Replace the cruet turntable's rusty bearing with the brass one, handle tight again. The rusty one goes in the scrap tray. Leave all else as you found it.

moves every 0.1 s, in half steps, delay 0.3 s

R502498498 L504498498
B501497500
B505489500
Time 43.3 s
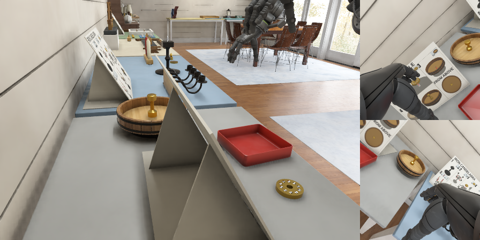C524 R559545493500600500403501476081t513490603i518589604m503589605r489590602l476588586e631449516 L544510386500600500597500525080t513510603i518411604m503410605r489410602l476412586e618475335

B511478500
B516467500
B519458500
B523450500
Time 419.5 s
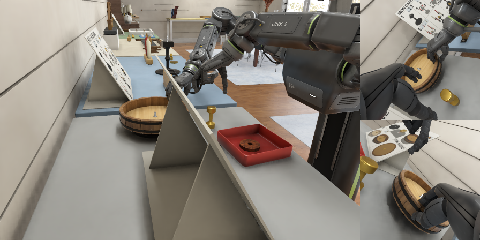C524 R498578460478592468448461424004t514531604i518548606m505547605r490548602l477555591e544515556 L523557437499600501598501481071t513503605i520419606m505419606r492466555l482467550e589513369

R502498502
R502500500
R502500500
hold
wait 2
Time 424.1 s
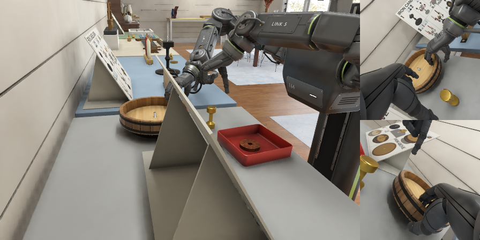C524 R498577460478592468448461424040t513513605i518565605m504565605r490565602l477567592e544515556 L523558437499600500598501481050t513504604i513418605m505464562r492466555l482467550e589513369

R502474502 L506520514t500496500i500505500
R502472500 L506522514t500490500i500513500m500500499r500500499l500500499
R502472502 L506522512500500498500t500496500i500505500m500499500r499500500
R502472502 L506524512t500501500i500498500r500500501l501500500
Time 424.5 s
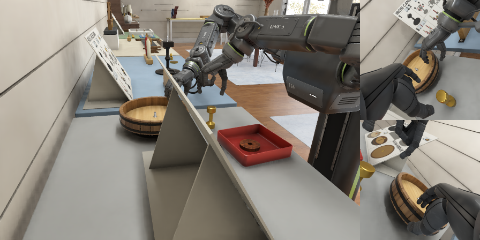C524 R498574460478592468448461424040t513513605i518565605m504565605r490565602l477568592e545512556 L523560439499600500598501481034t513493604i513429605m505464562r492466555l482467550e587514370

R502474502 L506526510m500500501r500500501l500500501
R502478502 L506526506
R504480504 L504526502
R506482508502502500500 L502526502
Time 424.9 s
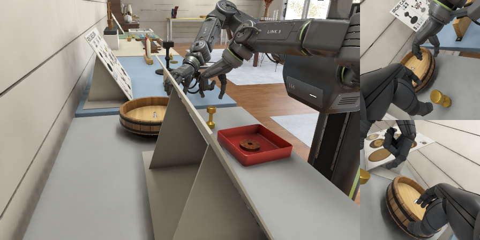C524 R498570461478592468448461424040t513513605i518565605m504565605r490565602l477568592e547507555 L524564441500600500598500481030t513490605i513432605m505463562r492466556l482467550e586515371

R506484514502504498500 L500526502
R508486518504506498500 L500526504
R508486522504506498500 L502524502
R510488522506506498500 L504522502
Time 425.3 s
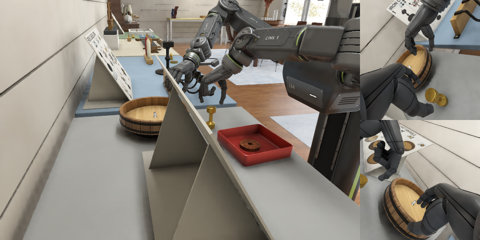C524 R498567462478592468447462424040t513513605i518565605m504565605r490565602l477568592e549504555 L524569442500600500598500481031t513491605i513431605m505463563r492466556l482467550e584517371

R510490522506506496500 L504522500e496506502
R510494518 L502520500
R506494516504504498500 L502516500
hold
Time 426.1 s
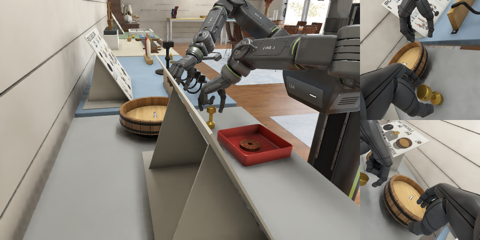C524 R500564467479594473442466426040t513513605i518565605m504565605r490565602l477568592e554497556 L524575442500600500598500481031t513491605i513431605m505463563r492466556l482467550e583519371

hold
hold
hold
L500500502
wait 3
R502500500
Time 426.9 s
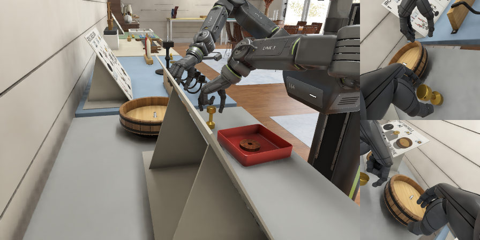C524 R500564467479594473442466426040t513513605i518565605m504565605r490565602l477568592e554497556 L524575442500600500598500481031t513491605i513431605m505463563r492466556l482467550e583519371

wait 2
Lt500494500i500505500
hold
Lt500494500i500505500
Lt500496500i500505500
Lt500496500
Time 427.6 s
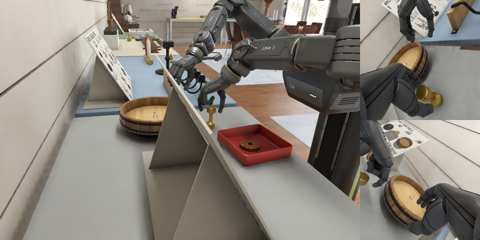C524 R500564467479594473442466426040t513513605i518565605m504565605r490565602l477568592e554497556 L524575442500600500598500481025t513487605i513434605m505463563r492466556l482467550e583519372

Lt500496500i500504500
Lt500499500i500504500
Lt500501500i500504500
Li500504500
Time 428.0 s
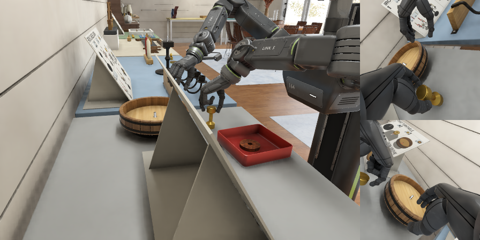C524 R500564467479594473442466426040t513513605i518565605m504565605r490565602l477568592e554497556 L524575442500600500598500481019t513483605i513439605m505463563r492466556l482467550e583519372

Li500504500
Li500504500
Lt500495499i500503499
Lt501488498i501509498m500500498r500500498l500500498
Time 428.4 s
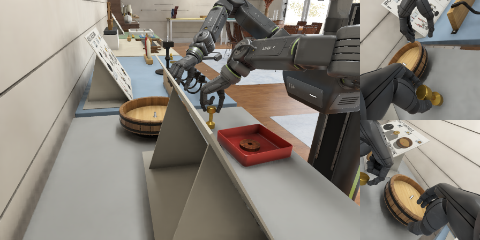C524 R500564467479594473442466426040t513513605i518565605m504565605r490565602l477568592e554497556 L524575442500600500598500481018t513484605i513444605m505463563r492466556l482467550e583519372

Lt501482496i502515495m500500497l501500498
Lt501482495i502517494r500500497
Lt501481495i502518494m500500497l501500498
Lr500500498
Lm500500497r500500498l500500498
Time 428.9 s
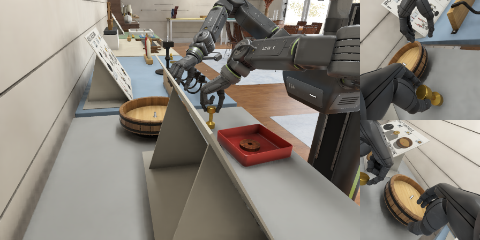C524 R500564467479594473442466426040t513513605i518565605m504565605r490565602l477568592e554497556 L524575442500600500598500481015t513482604i513445605m505463560r492466554l482467549e583519371

Lr500500498l500500498
hold
Lm500500498r500500498l500499498
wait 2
L502490500m500500498r500499498l500499498
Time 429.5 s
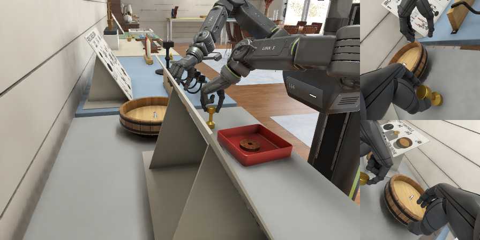C524 R500564467479594473442466426040t513513605i518565605m504565605r490565602l477568592e554497556 L524575442500600500598500481015t513482604i512445605m505463555r492467549l482466544e583519372

L504482500
L504472500
L506466500m500499499r500499499
L504460498
L502456498
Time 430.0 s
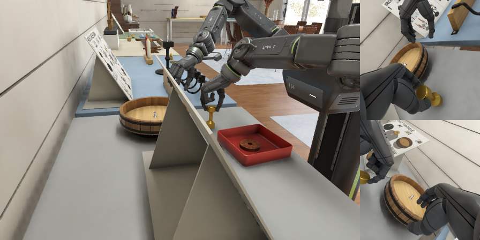C524 R500565467479594473442466426040t513513605i518565605m504565605r490565602l477568592e554497556 L524573442500600500598500481015t513482604i512445605m505463553r492466548l482465543e583519371

L500456498
L500456500
L496452500500498500500
L492446500500496500500e504474510
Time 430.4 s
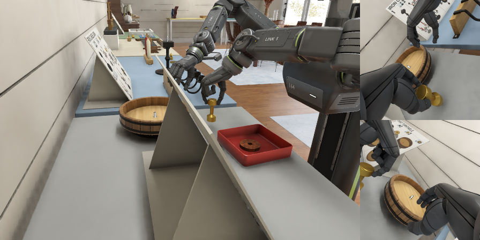C524 R500564467479594473442466426040t513513605i518565605m504565605r490565602l477568592e554497556 L524566442500600500598500481015t513482604i512445605m505462553r492465547l482465543e585516371

L484442498500492500500
L474444498500488502500
L468456498500486502500
L462470498500484502500
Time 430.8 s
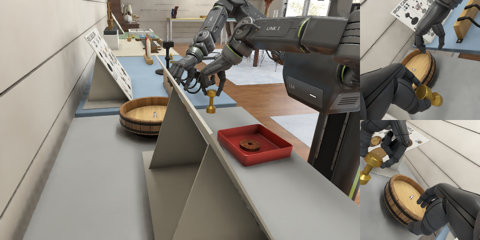C524 R500564467479594473442466426040t513513605i518565605m504565605r490565602l477568592e554497556 L523559442500600501599500483015t513482604i512445605m505462553r492465547l482465543e586512373

L458484498500482502500
L452492498500480500500
L448496498500476500500
L442498498500474500500e468492542
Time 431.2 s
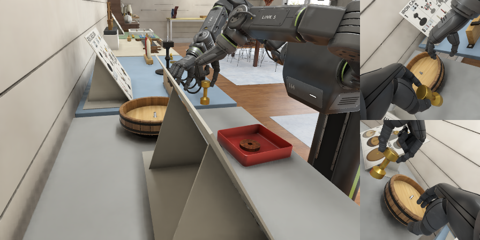C524 R500564467479594473442466426040t513513605i518565605m504565605r490565602l477568592e554497556 L517553442500600501600500492015t513482604i512445605m505462553r492465547l482465543e583510376

L436498498498472502500e468484552
L432498498498472502500e470480560
L432498498498470502500
L434498498500470502500
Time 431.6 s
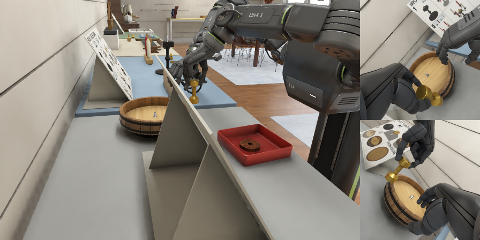C524 R500564467479594473442466426040t513513605i518565605m504565605r490565602l477568592e554497556 L507553441500600501600500506015t513482604i512445605m505462553r492465547l482465543e578509383

L438498498500470502500
L442498498500472502500
L446496500500474502500t500482496i503518494r499499500e470506556
L452494500500476502500
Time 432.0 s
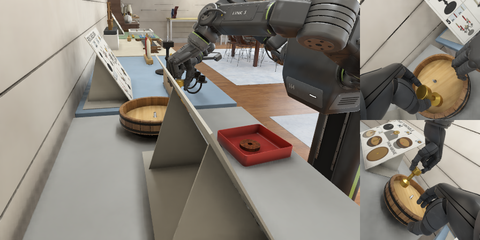C524 R500565468479594473442466426040t513513605i518565605m504565605r490565602l477568592e554497556 L496554441500600500598500522015t513482604i512445605m505462553r492465547l482465543e573508393

L458494498500478502500
L464496498500482502500
L470502496500484502500
L476508496500486502500
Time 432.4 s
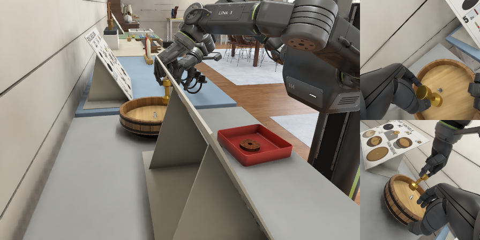C524 R500564468479594473442466426040t513513605i518565605m504565605r490565602l477568592e554497556 L486553442500600500593500537015t511482605i513445605m505462553r491464547l482465543e569509402

L480520496500488502500
L482528496498490502500
L486530498498492502500
L490528498t502481495i503517494
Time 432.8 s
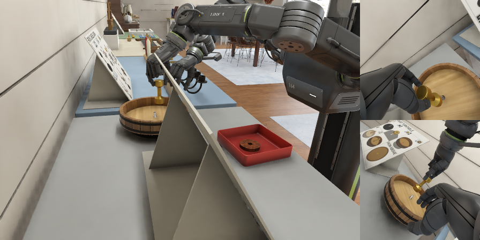C524 R500564468479594473442466426040t513513605i518565605m504565605r490565602l477568592e554497556 L482555441500600501590500543015t511482605i513445605m505462553r491464547l482465543e566511407

L496518500500496500500
hold
hold
hold
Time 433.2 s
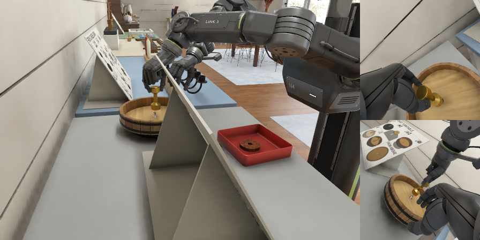C524 R500565468479594473442466426040t513513605i518565605m504565605r490565602l477568592e554497556 L479560441499600500588501547015t511482605i513445605m505462553r491464547l482465543e564514409

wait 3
L502500500
L500500500t504481495
L498502500
L500502500
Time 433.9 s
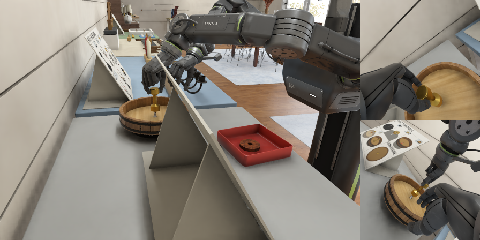C524 R500564468479594473442466426040t513513605i518565605m504565605r490565602l477568592e554497556 L479560441500600500588500547015t511482605i513445605m505462553r491464547l482465543e564515409

L500502500
L502502500
L502502500
L504504498
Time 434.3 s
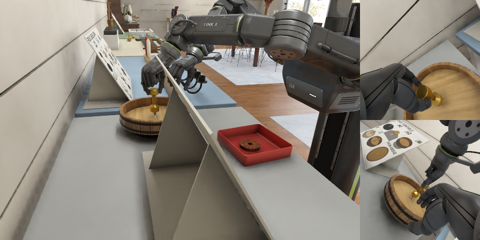C524 R500565468479594473442466426040t513513605i518565605m504565605r490565602l477568592e554497556 L479561441500600500588500547015t513482605i513445605m505462553r491464547l482465543e564515410

L504504498t501481495
L506504498
L506504500
L502498498
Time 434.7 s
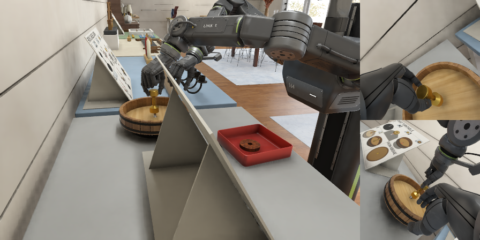C524 R500564468479594473442466426040t513513605i518565605m504565605r490565602l477568592e554497556 L479562441500600500588501547015t513482605i513445605m505462553r491464547l482465543e564516410

L502496498
hold
hold
hold
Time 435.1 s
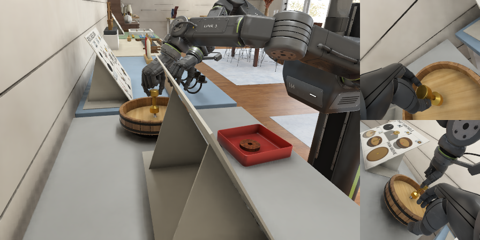C524 R500565468479594473442466426040t513513605i518565605m504565605r490565602l477568592e554497556 L479562441500600500588500547015t513482605i513445605m505462553r491464547l482465543e564516410

hold
L504496500
hold
L504496498
L506496496
hold
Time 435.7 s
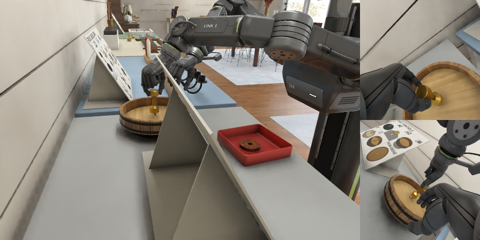C524 R500565468479594473442466426040t513513605i518565605m504565605r490565602l477568592e554497556 L479562441500600500588500547015t513482605i513445605m505462553r491464547l482465543e564516410

hold
hold
hold
hold
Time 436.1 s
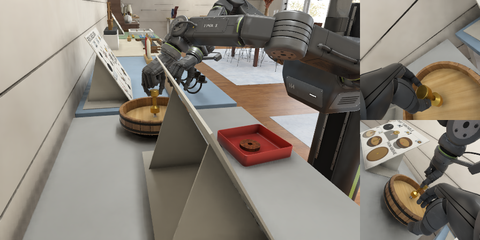C524 R500564468479594473442466426040t513513605i518565605m504565605r490565602l477568592e554497556 L479561441500600500588500547015t513482605i513445605m505462553r491464547l482465543e564515409

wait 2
L502496498
hold
L502498498
L502500498
L502502498
L502504498
L504504498
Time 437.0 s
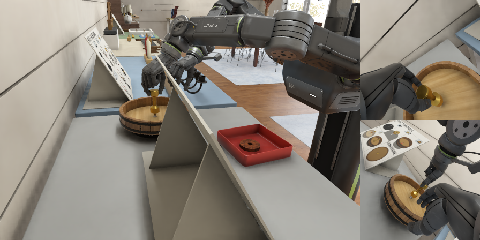C524 R500564468479594473442466426040t513513605i518565605m504565605r490565602l477568592e554497556 L479561441500600500588500547015t513482605i513445605m505462553r491464547l482465543e564516409

L504504498
L502502498
L502504498
L502504498
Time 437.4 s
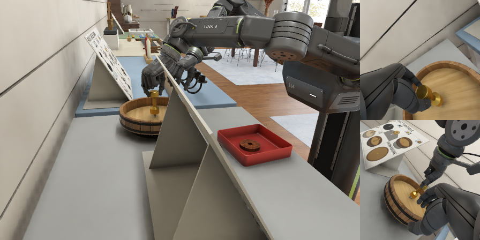C524 R500565468479594473442466426040t513513605i518565605m504565605r490565602l477568592e554497556 L479562441500600500588500547015t513482605i513445605m505462553r491464547l482465543e564516409

L504504500
L504504500
L504504500t500481495
L502496500
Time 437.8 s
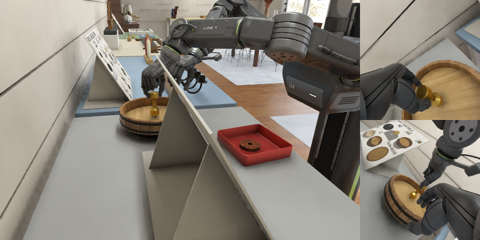C524 R500564468479594473442466426040t513513605i518565605m504565605r490565602l477568592e554497556 L479564441500600500588500547015t513482605i513445605m505462553r491464547l482465543e563517409

hold
hold
hold
hold
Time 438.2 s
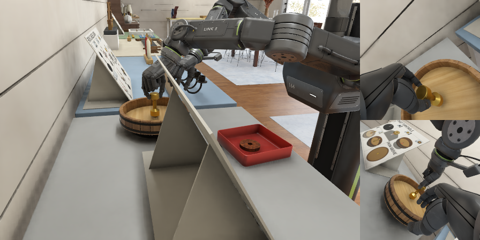C524 R500564468479594473442466426040t513513605i518565605m504565605r490565602l477568592e554497556 L479564441500600500588500547015t512482605i513445605m505462553r491464547l482465543e563517409

hold
L504498500
L504500500500502500500
L504502500500510500500
L502502500500520500500
L502500502500528502500t503481495
L502500502500534500500
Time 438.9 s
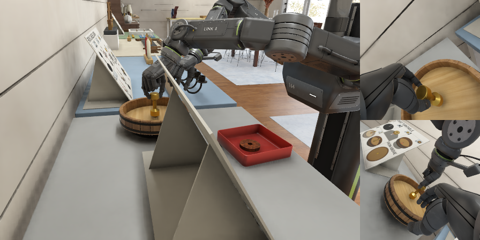C524 R500564468479594473442466426040t513513605i518565605m504565605r490565602l477568592e554497556 L479564441500600500589500545015t511482604i513445605m505462553r491464547l482465543e564517408

L502500502500538500500
L504500502502542500500
L504500502502544500500
L504500502500546500500
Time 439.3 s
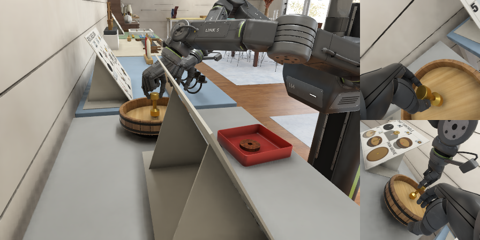C524 R500564467479594473442466426040t513513605i518565605m504565605r490565602l477568592e554497556 L479564441499600500595501530015t512481604i513445605m505462553r491464547l482465543e564518404

L504500502500548500500
L502500500500548502500e504516476
L502500500502550502500
L502500500502550500500
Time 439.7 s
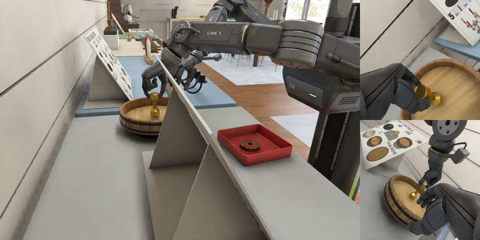C524 R500565467479594473442466426040t513513605i518565605m504565605r490565602l477568592e554497556 L479564441500600500600500505015t512481604i512444605m505462553r491464547l482465543e565520399

L502500500500548500500
L502500500500548500500
L502500500500546500500
L502500502500546500500
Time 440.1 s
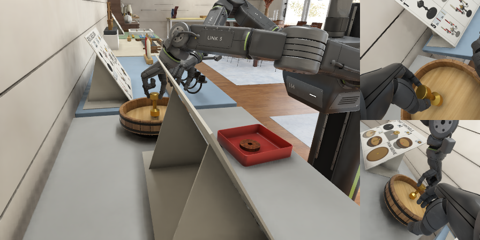C524 R500564467479594473442466426040t513513605i518565605m504565605r490565602l477568592e554497556 L479564441499600500597501477015t512481604i512444605m505462553r491464547l482465543e566523395

L502500502500542500500
L504500502500540502500
L504500502500536500500
L504500502500532500500
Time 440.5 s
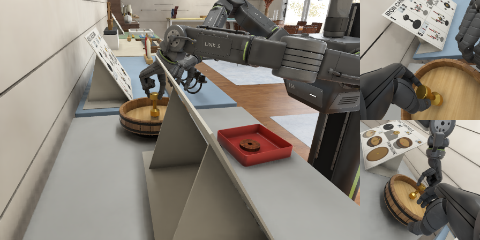C524 R500564467479594473442466426040t513513605i518565605m504565605r490565602l477568592e554497556 L479564441500600500588500453015t513481604i513445605m505462553r491464547l482465543e565527395

hold
L504500500502512500500
hold
hold
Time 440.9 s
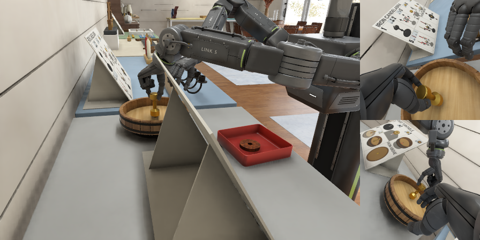C524 R500564467479594473442466426040t513513605i518565605m504565605r490565602l477568592e554497556 L479564441500600500578501437015t513481604i512445605m505462553r491464547l482465543e564530396

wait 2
L504498502
L502494502
L502492502
L504490502
hold
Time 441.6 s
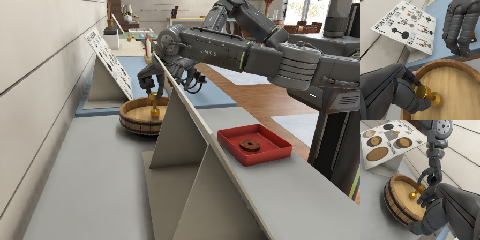C524 R500564467479594473442466426040t513513605i518565605m504565605r490565602l477568592e554497556 L479564441500600501577501436015t513481604i512445605m505462553r491464547l482465543e564530396

hold
hold
L504492502
hold
hold
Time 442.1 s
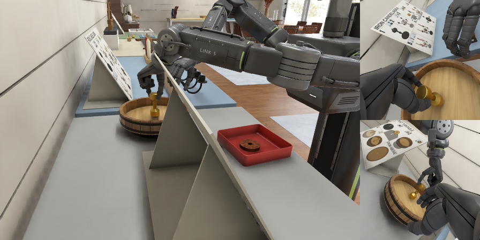C524 R500564467479594473442466426040t513513605i518565605m504565605r490565602l477568592e554497556 L479564441500600501577501436015t513481604i513445605m505462553r491464547l482465543e564530396

L504496500
hold
hold
hold
L504496500
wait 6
Lt501482495
L504498500t500485496i502515495
Lt500494499i501506499
Lt500501500i500499500
Lt500501500i500499500
Lt500502500i500499500
Lt500502500i500498500
Lt500505500i500494500m500500501r500500501l500500501
Lt500506500i500490500m500501504l500500502
Li500492500m500500505r500502505l501502503
Lt500502500m500500505r500501503l501502504
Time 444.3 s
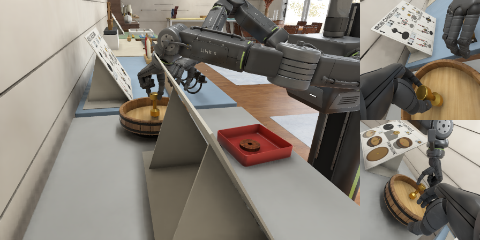C524 R500564468479594473442466426040t513513605i518565605m504565605r490565602l477568592e554497556 L479564441500600501577501436020t512484605i512441605m505462553r491464547l482465543e564530396

Lm500500505l500501502
Lm500501504r501501503l500500501
Ll500500501
L504500498
